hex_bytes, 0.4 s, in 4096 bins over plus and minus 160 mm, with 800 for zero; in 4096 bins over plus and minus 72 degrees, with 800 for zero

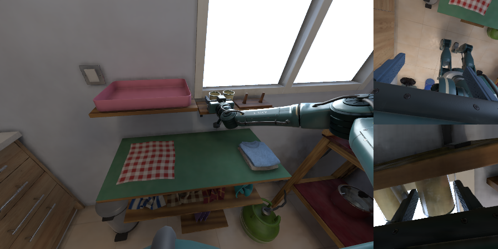R 141 270 626, -13 0 99, -99 0 -13, 69. L -333 14 128, 0 100 0, 99 0 14, 110. Base. Head -8 35. Camera 547, 0 58 82, 100 0 0

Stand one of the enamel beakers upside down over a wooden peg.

7FA7F885F800800800607800800800800800800000800800800800800
